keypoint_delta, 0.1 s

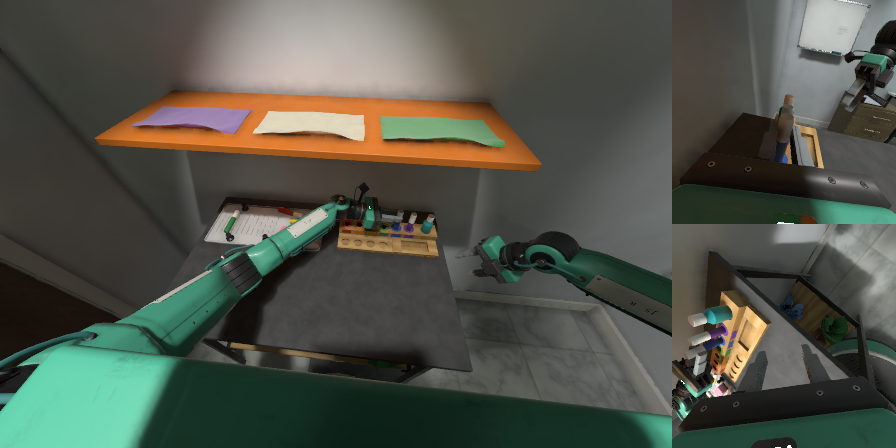R 384 574 344, -31 87 38, 54 50 -68, 50. L 212 565 529, 98 17 -2, -2 0 -100, 19. Base. Head 6 49. Camera 668, 0 75 66, 100 0 0

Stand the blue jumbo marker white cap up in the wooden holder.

L499506500500500507500501493 B500500500
